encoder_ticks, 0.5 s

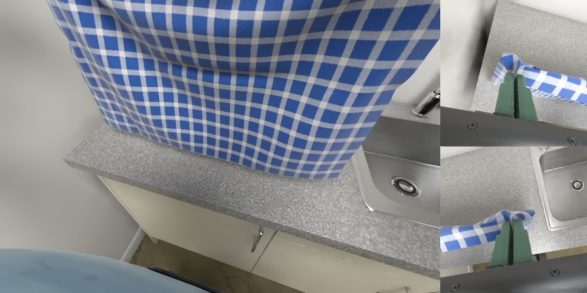R joints 150 32 -97 100 -67 93 -113, 380 -119 438, 56 0 -83, 1 -100 1, 3. L joints 126 70 -64 96 93 -114 27, 374 437 440, 61 -2 -79, 0 -100 2, 2. Torso joints 272. Camera 97 24 395, 66 21 -72, 30 -95 0
3759,2408,945,3187,1290,3108,765,3,3485,2849,1317,3142,3108,753,2358,2,272

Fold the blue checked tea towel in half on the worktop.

3717,2391,933,3138,1282,3109,728,5,3452,2841,1306,3127,3082,791,2346,0,272
